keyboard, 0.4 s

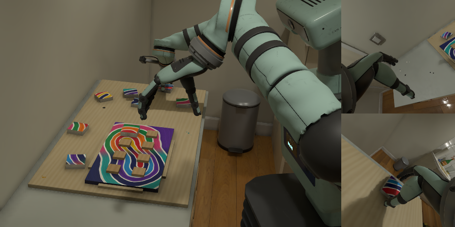R 21 671 1539, 0 100 0, 28 0 96, 67, tips 13 0 105, 18 79 106, 4 79 105. L 21 369 725, 0 100 0, 99 0 14, 81, tips 13 10 103, 18 -89 104, 3 -90 105. Base. Camera 1565, 3 46 89, 100 -6 0

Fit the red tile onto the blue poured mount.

R> f8 x22 thumb 0 8 0 index -1 -8 0 middle -1 -9 0
